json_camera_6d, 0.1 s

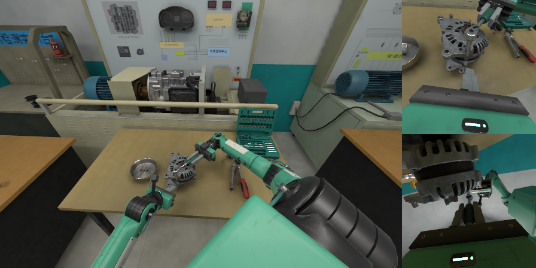R -49 136 771, -72 47 -51, 69 43 -58, 21. L -131 253 710, 35 -1 94, 90 26 -34, 0. Camera 734, 0 -79 -62
{"right": {"position": [-0.049, 0.136, 0.771], "rotation": [0.052, 0.767, 0.639, 0.694, 0.432, -0.575], "gripper": 0.021}, "left": {"position": [-0.131, 0.253, 0.710], "rotation": [0.244, -0.965, -0.099, 0.904, 0.263, -0.336], "gripper": 0.000}}

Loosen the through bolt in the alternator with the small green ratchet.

{"right": {"position": [-0.036, 0.147, 0.756], "rotation": [0.057, 0.776, 0.629, 0.522, 0.514, -0.681], "gripper": 0.000}, "left": {"position": [-0.130, 0.253, 0.709], "rotation": [0.246, -0.964, -0.100, 0.904, 0.265, -0.335], "gripper": 0.000}}
